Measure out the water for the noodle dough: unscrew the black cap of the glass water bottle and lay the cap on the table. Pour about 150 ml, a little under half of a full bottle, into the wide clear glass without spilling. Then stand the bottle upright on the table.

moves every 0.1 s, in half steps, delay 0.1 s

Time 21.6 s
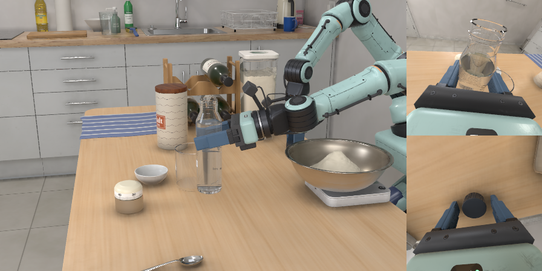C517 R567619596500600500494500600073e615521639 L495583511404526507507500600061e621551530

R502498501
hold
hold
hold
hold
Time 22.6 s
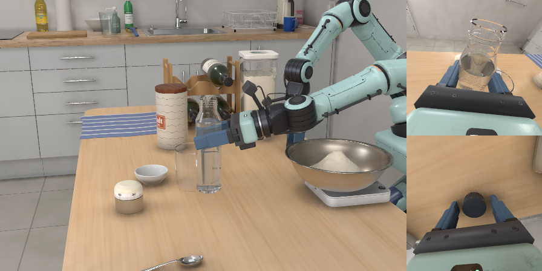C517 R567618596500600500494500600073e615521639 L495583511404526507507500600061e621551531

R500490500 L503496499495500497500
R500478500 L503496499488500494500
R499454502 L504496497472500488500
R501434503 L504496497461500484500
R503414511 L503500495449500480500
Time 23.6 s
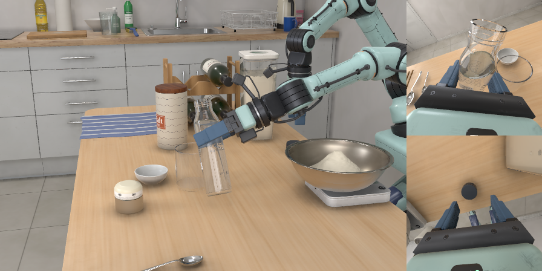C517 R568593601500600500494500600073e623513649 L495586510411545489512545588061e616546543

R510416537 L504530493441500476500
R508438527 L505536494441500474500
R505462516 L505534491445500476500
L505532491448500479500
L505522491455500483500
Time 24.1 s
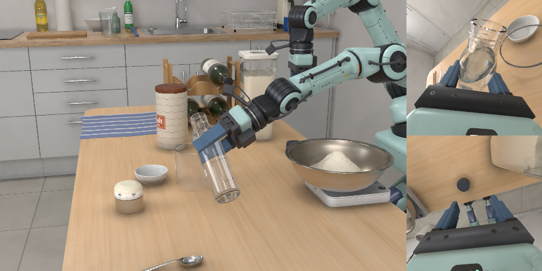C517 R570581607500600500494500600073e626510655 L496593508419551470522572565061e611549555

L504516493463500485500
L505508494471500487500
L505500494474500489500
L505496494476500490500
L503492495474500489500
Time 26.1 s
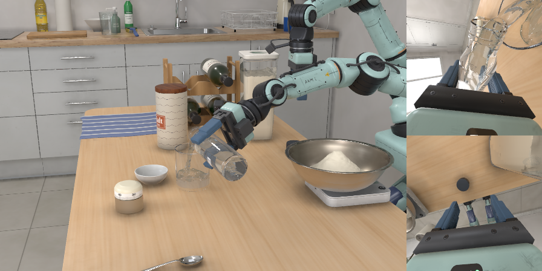C517 R570581607500600500494500600073e626510654 L497590505430545445539589523061e606557569

hold
hold
hold
hold
L502498501500500500500
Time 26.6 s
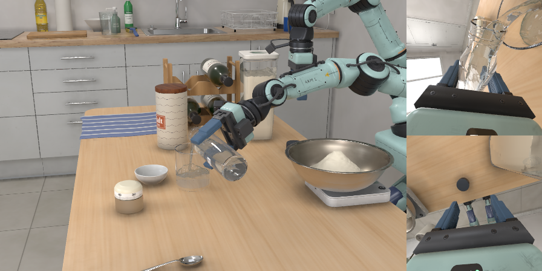C517 R570581607500600500494500600073e626510654 L497590505430545445540589523061e606557569

L502502501505500503500
L502508501513500505500
L499516502524500510500
L499522502536500514500
L499520506546500520500
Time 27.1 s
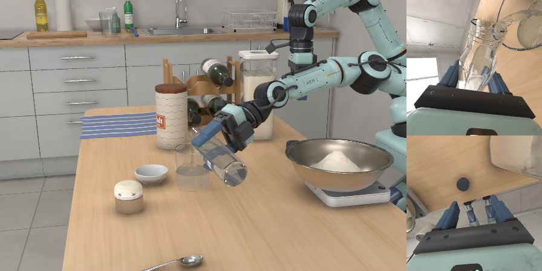C517 R570581607500600500494500600073e626510654 L497593506428548450536588533061e607556567

L497510510553500523500
L497492514560500527500
L494476515565500527500
L494460515568500529500
L495452513570500530500
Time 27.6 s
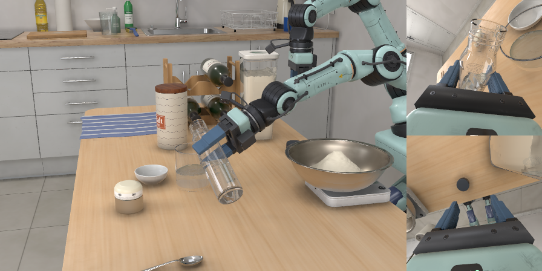C517 R570581607500600500494500600073e626510654 L496592508419551471521572566061e611549555

L496450512570500530500
L497452510570500530500
L497460510570502530500
L498468508571502533500
L498478508569502532500
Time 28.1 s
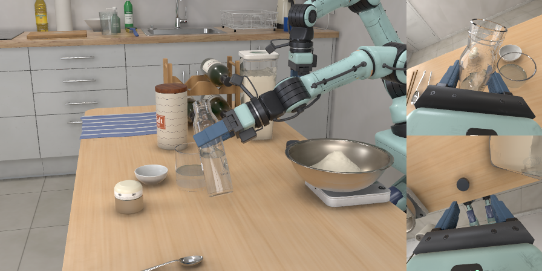C517 R570581607500600500494500600073e626510654 L495585510410543492511539591061e616546543

L500484504566500530500
L500490504553500523500
L501494503539500516500
L501496503524500510500
hold
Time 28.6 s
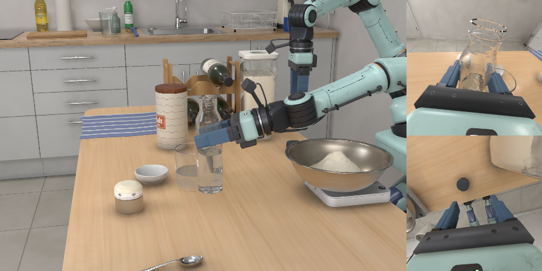C517 R570581607500600500494500600073e626510654 L495583511404527506507502600061e621551530

hold
hold
L500498500
hold
hold
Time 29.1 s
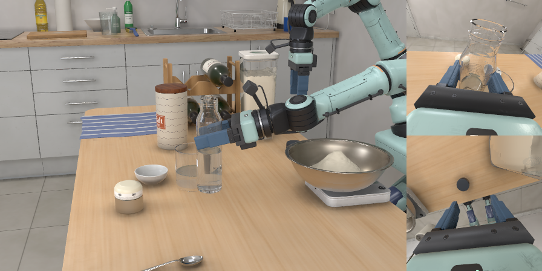C517 R570581607500600500494500600073e626510654 L495583511404526507507500600061e621551530

hold
hold
hold
hold
hold
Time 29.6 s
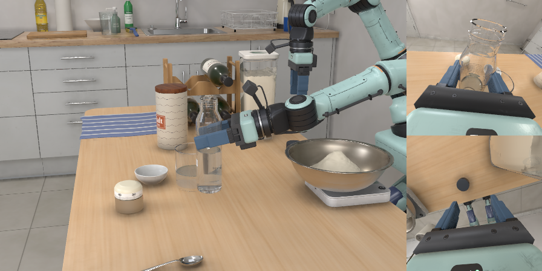C517 R570581607500600500494500600073e626510654 L495583511404526507507500600061e621551530

L504504493
L504510484
L506520476
L506526471
L506530476
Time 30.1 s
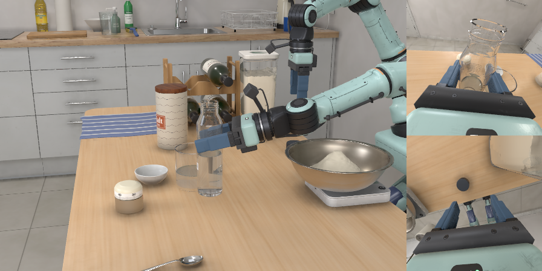C517 R570581607500600500494500600073e626510654 L496585508404526507507500600061e621553529

L504526484
L501520494
L501514498
hold
hold
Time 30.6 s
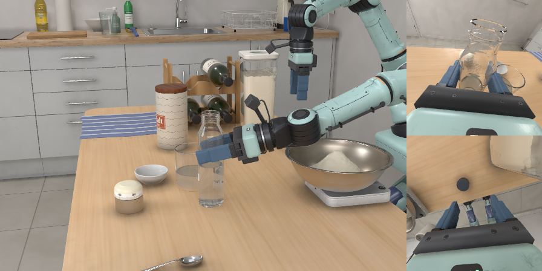C517 R570581607500600500494500600073e626510654 L496590506404526507507500600061e621556527

hold
hold
L500498500500500500533
hold
hold
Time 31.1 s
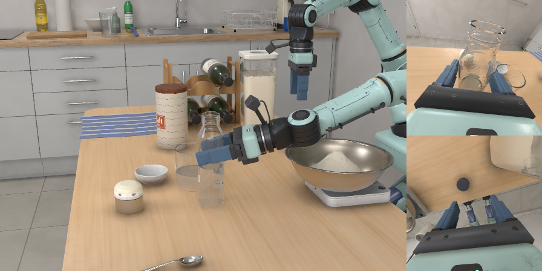C517 R570581607500600500494500600073e626510654 L496589506404526507507500600094e621556527

hold
L505504498
L517500498
L536494496e531460480
L554488497e550444470
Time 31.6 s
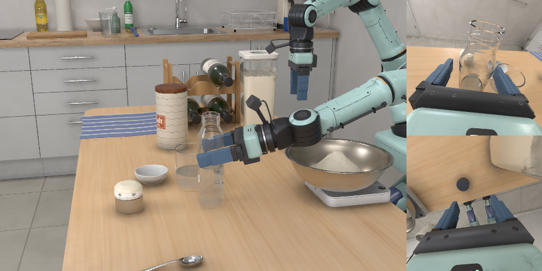C517 R570581607500600500494500600073e626510654 L498589506404526507507500600094e623554526

L573480495
L585470497
L595460495
L601450496
L595450495
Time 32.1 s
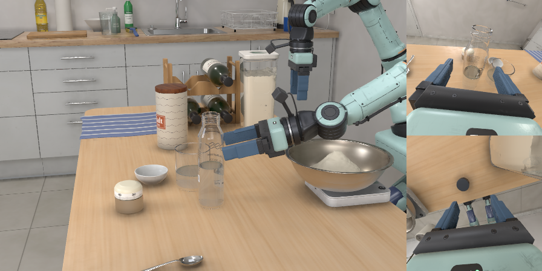C517 R570581607500600500494500600073e626510654 L512584505404526506507500600094e634543520

L579456496
L554470497
L530484500
hold
hold
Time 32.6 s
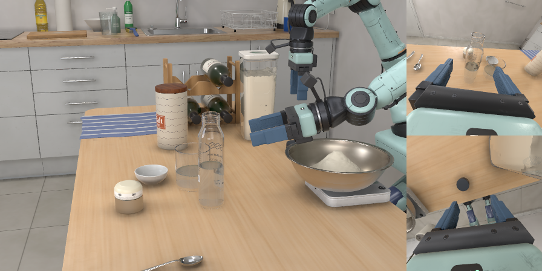C517 R570581607500600500494500600073e626510654 L525577504404526507507500600094e646530521

hold
hold
hold
hold
L498500499
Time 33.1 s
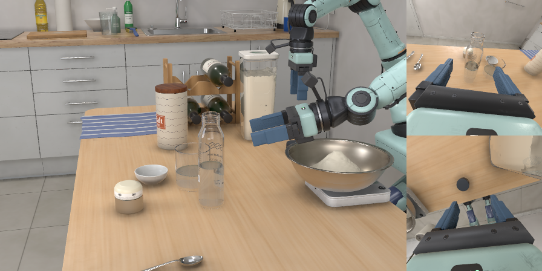C517 R570581607500600500494500600073e626510654 L525577504404526507507500600094e646530521

hold
hold
hold
hold
hold
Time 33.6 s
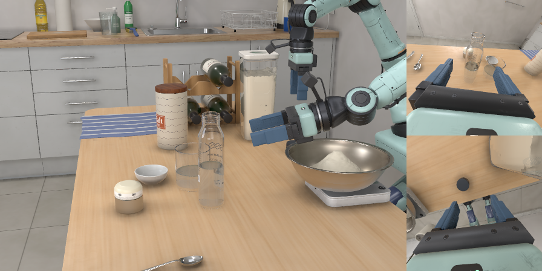C517 R570581607500600500494500600073e626510654 L524577504404526507507500600094e646530521

hold
hold
hold
hold
hold
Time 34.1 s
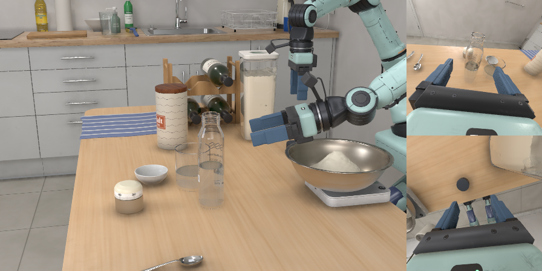C517 R570581607500600500494500600073e626510654 L524577504404526507507500600094e646530521

hold
hold
hold
hold
hold
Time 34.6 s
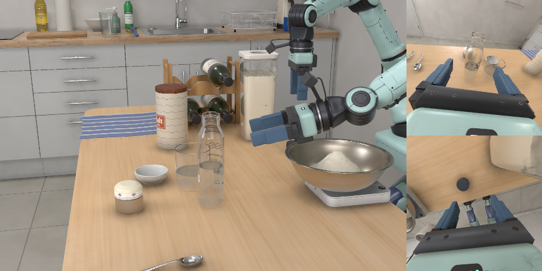C517 R570581607500600500494500600073e626510654 L524577504404526507507500600094e646530521

done
